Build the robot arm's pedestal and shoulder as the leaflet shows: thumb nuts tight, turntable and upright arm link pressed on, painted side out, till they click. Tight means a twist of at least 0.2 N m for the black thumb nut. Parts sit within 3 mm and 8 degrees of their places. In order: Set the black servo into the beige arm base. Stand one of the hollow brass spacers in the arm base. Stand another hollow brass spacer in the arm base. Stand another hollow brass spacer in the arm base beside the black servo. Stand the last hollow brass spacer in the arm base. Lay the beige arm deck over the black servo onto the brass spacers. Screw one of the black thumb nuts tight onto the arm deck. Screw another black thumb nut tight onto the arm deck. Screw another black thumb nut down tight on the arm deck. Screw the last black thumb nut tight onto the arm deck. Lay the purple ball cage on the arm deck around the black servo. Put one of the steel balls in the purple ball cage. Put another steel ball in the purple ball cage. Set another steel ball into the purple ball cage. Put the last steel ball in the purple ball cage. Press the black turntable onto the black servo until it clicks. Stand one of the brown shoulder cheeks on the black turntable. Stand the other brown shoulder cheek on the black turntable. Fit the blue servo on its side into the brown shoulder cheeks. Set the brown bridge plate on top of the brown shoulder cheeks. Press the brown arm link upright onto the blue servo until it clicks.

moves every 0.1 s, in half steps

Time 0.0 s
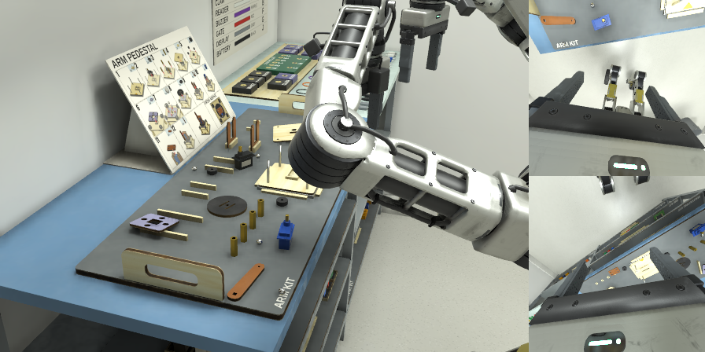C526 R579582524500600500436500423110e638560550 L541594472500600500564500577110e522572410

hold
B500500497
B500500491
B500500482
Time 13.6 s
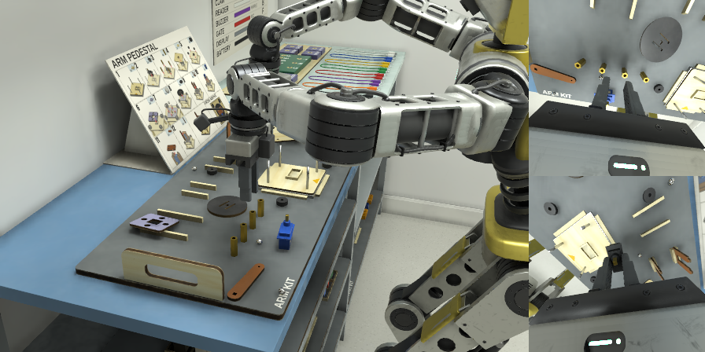C526 R505620549499600500417499555019e564554587 L496629483500600500532500595026e527570418

R594502446500460497500e526464522
R576544455500464497500
R554572468500470497500
R530568484498480499500
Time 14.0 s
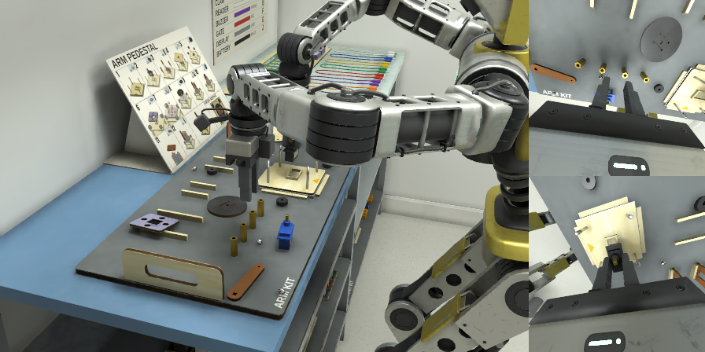C526 R519630541501600500406500534019e566552590 L496629483500600500532500595026e527570418

R514548493
R503522497500498500500
hold
R500500500
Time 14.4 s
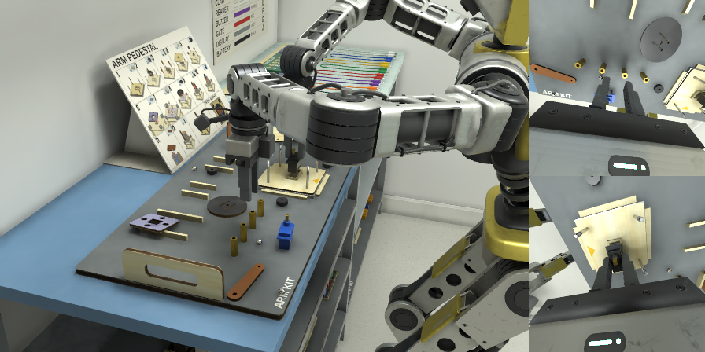C526 R520635540500600500405500532019e565554590 L496629483500600500532500595026e527570418

hold
hold
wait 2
R500500500505500507500
R500502500509500511500
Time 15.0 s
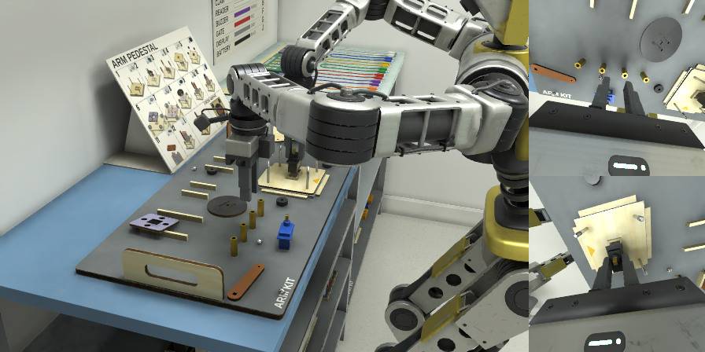C526 R520635540499600501405498532019e565554590 L496629483500600500532500595026e527570418

R501504498514500515500
R501506498514500515500
R503506500511500509500
R503508500
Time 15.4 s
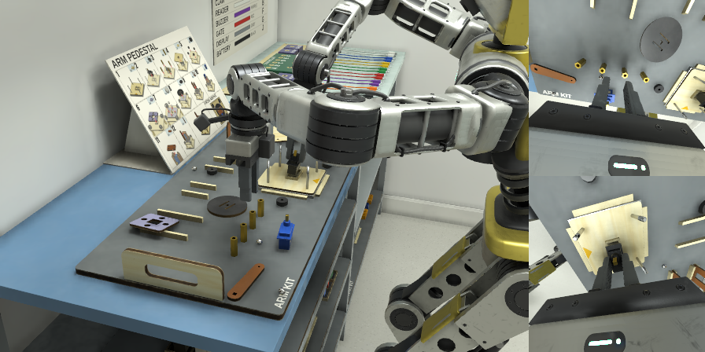C526 R521636540490599510406487531019e565550587 L496629483500600500532500595026e527570418

R501506498
R501502496
R502500494
R501500496497500497500
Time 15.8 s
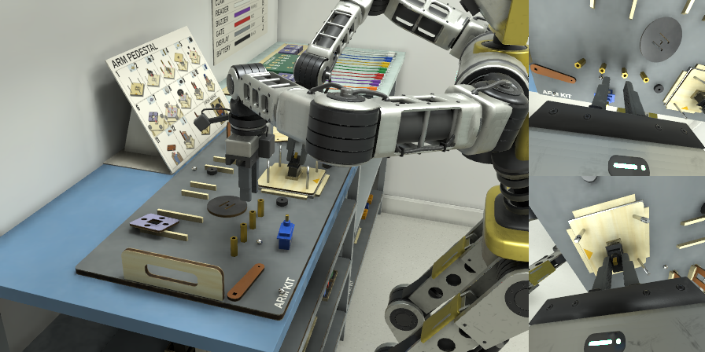C526 R521637539490599511406487531019e565551586 L496629483500600500532500595026e527570418

R498502499492500493500
R499502502488500490500
R499502502488500490500
R499504502489500491500
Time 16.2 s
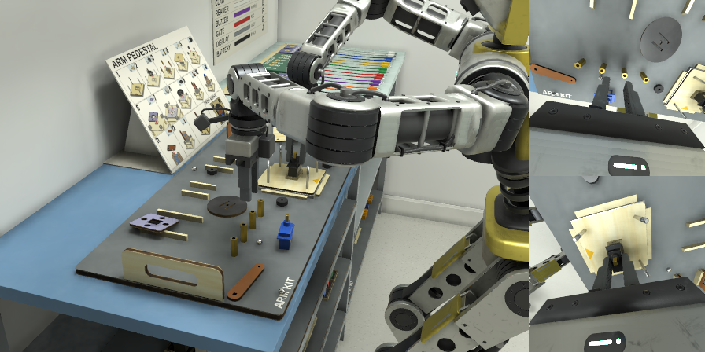C526 R521637540496600504405495532019e565554589 L496629483500600500532500595026e527570418

R499504502491500492500
R500502500494500495500
hold
R500500500
hold
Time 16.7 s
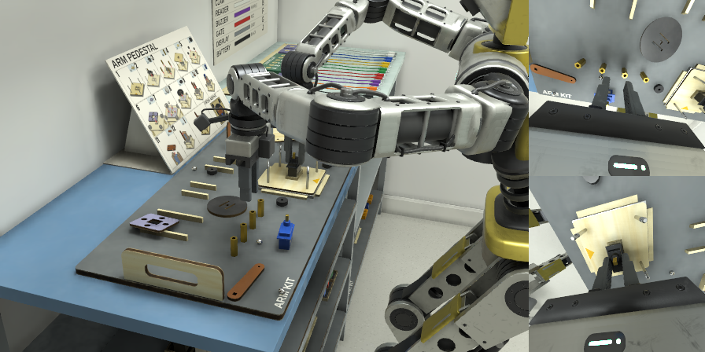C526 R520637540500600500405500532019e565556590 L496629483500600500532500595026e527570418

R500500500498500499500
hold
hold
R500504500
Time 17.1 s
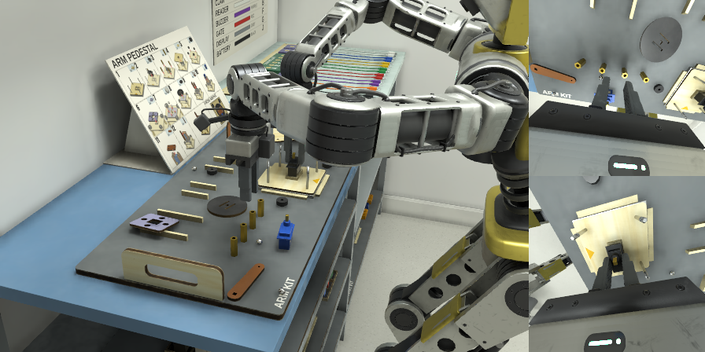C526 R520638540500600499405500532019e565556591 L496629483500600500532500595026e527570418

R500508500
hold
R500502500501500498515
R500500500500500500512
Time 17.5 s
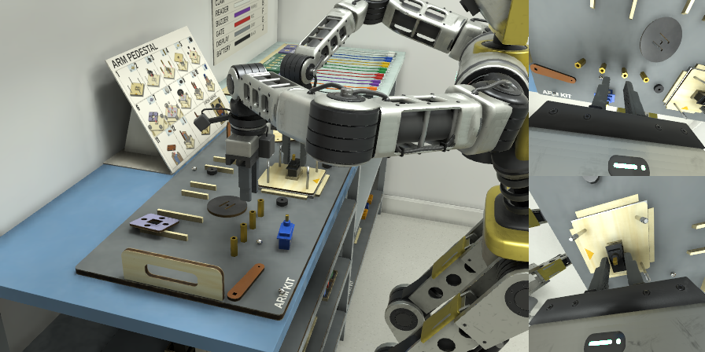C526 R520639540501600500405501532034e564557590 L496629483500600500532500595026e527570418

R500500500500500500500
hold
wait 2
R500498500
R500488500
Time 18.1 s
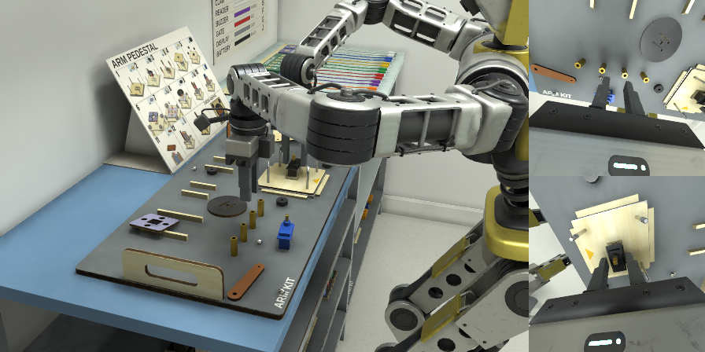C526 R520638540500600500405500532031e564557590 L496629483500600500532500595026e527570418

R499474502
R500464503
R500462506 L500500503
R501470527 L505502515
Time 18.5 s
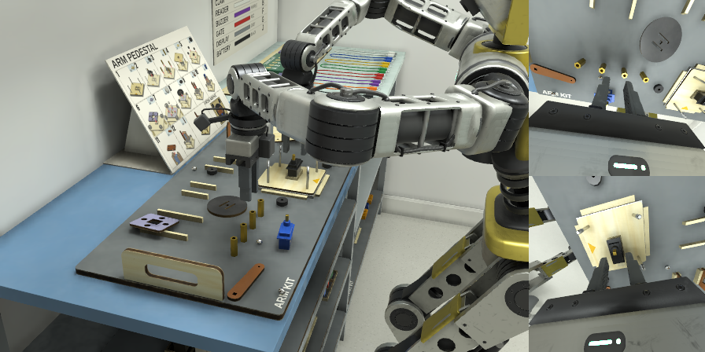C526 R520631541500600500405500532031e566554591 L496629483500600500532500595026e527570418

R501480554501496498504e522488532 L511506533
R502492584500492497500e529496549 L520518560e479494543
R503498603500486494500e536506560 L524530576
R504502617498484493500e539514562 L522534564
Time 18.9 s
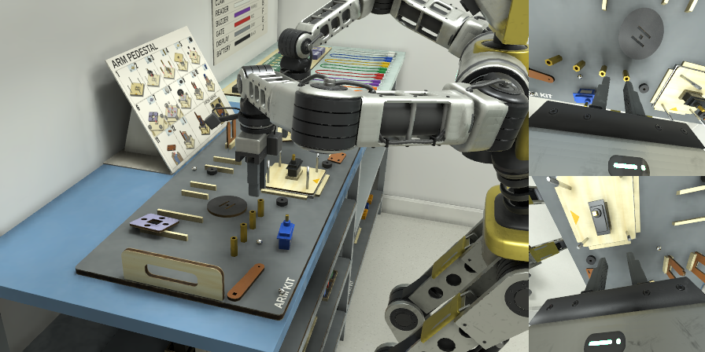C526 R521629560503600500403503524035e572553601 L500633496500600500532500595026e522569427

R503506622499484492500 L513530537502498501500
R504510620499482492500 L505518515
R503514619498482493504
R504520620498482493500
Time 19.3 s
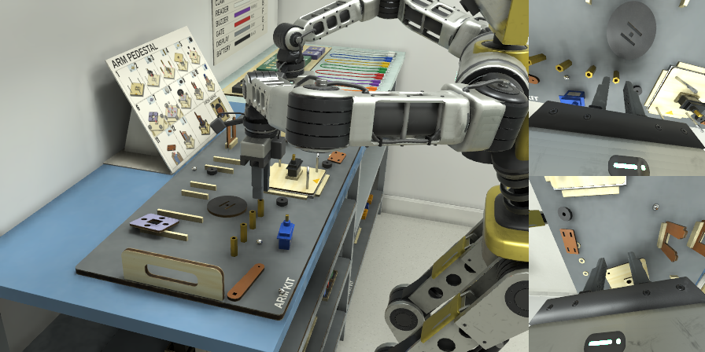C526 R521631586508600499401508512039e580558613 L501637499500600500531500595026e521571431

R504522617500484494500
R505526605500486494500e519520521
R505528589500488494500
R503524561
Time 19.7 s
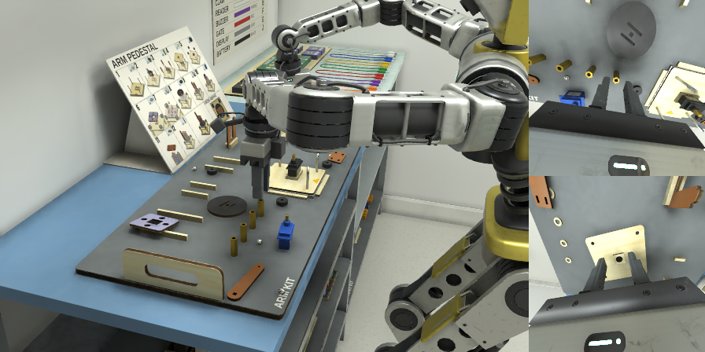C526 R523637607513599499401513502039e584563618 L501637499500600500531500595026e521571431

R503520537500498500503
R501512514
R499504504502500501495
R500500500
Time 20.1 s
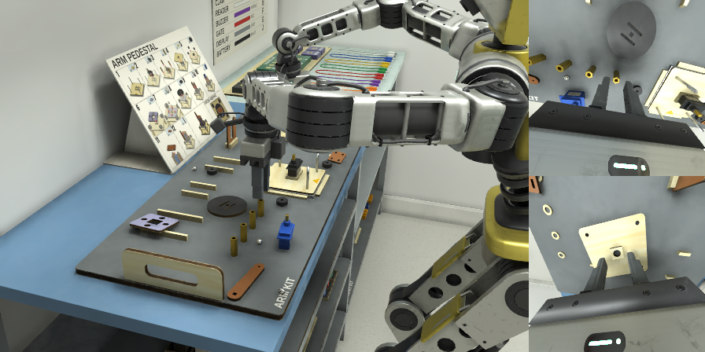C526 R523639610512599499401512502037e585565619 L501637499500600500531500595026e521571431

hold
hold
hold
L501514498498504499500
L500526497498506499500
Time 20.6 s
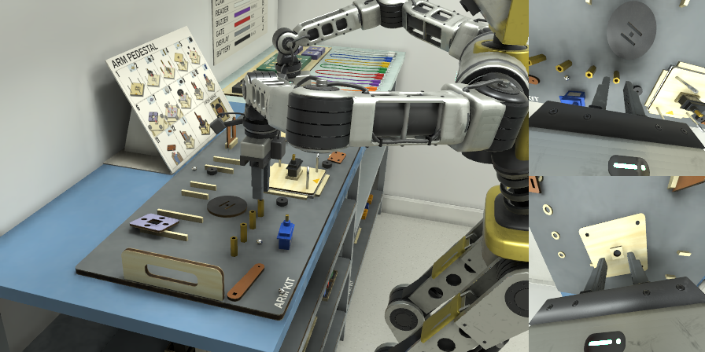C526 R523639610512599499401512502037e585565619 L501638499500600500532500595026e521571431

L500534497500504500500
L500530500
L500520500
L499506502500500500474
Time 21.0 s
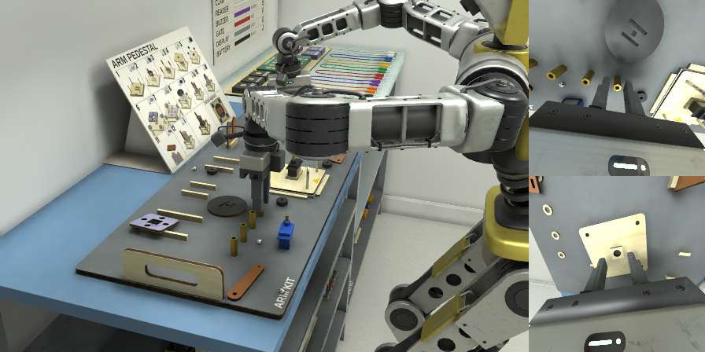C526 R523639610512599499401512502037e585565619 L501644499500600500534500594026e520574431

hold
hold
hold
L500498500
L500488500
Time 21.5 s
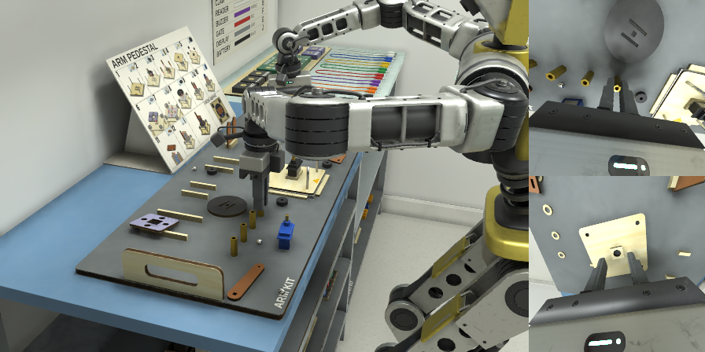C526 R523639610512599499401512502037e585565619 L501644499500600500534500594011e520574431

L500476500
L500462503
L502452510
L505446534
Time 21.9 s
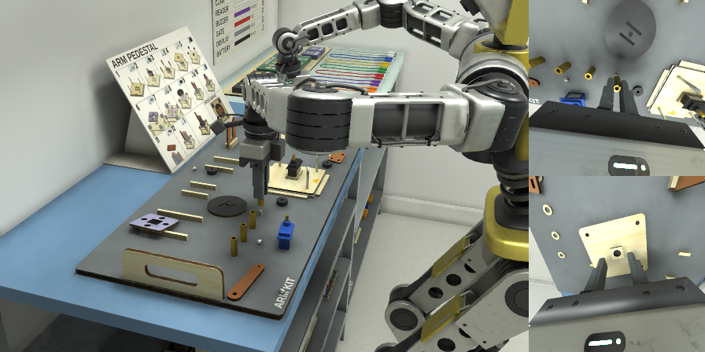C526 R523639610512599499401512502037e585565619 L501636500500600500534500594011e521571431

L507442559500498500500
L510448583
L511458600500498500500e485472593
L514474600500498500500
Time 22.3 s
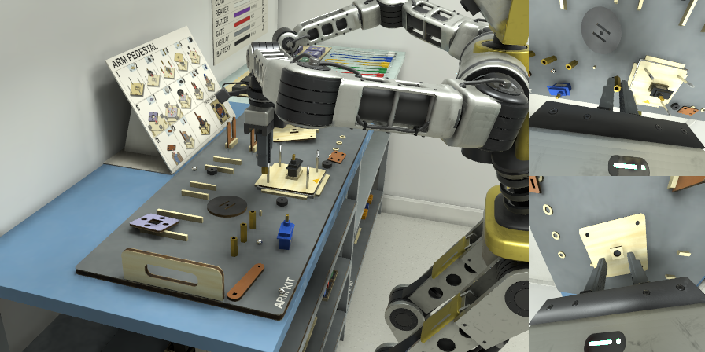C526 R523639610512599499401512502037e585565619 L503625516501600500533500594011e518566446

L512486587
L509500560
L504508535
L500506516
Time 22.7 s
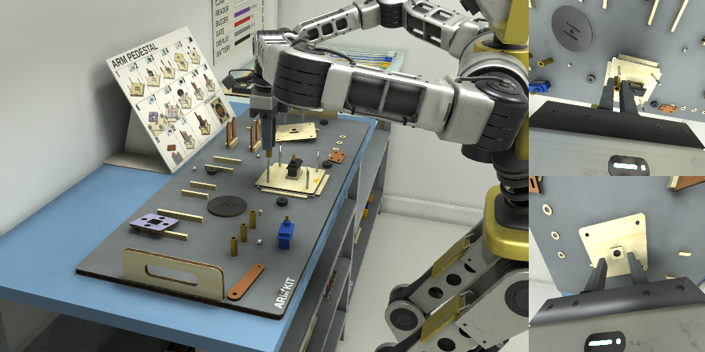C526 R523639610512599499401512502037e585565619 L505624530500600500532500595011e517565459

hold
L500500500
L501502498500498500500
hold
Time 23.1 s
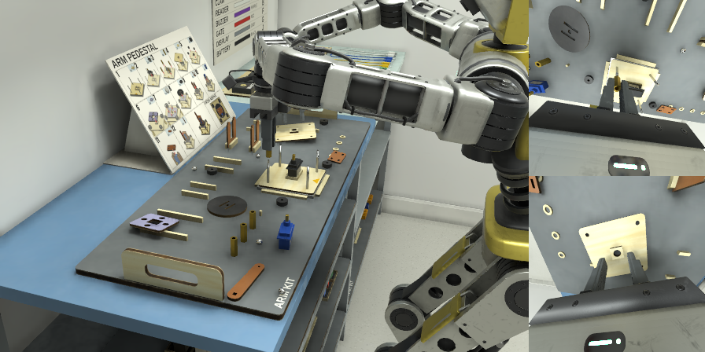C526 R523639610512599499401512502037e585565619 L505625531500600500532500595011e517565460

L500500500
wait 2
L500506500
L500514500
L500516500
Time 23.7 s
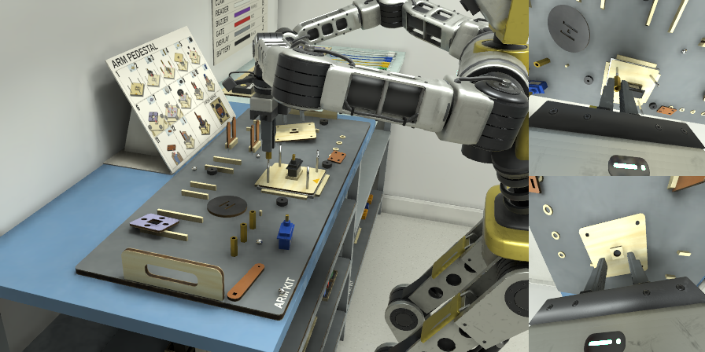C526 R523639610512599499401512502037e585565619 L505626531500600500531500595011e517566460

L499512502
hold
hold
hold
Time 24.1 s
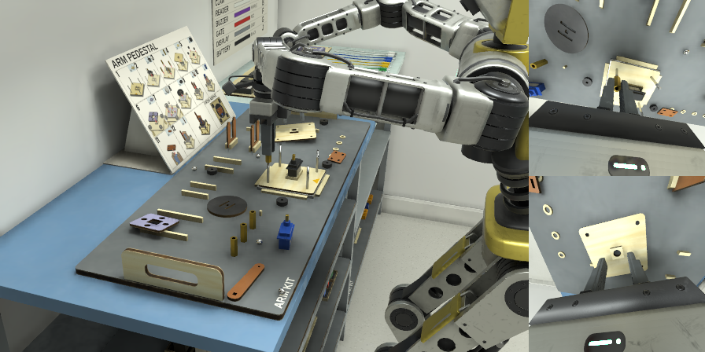C526 R523639610512599499401512502037e585565619 L505628531500600500531500595011e517567460

L500514500
L500532500
L501548498
L501554498
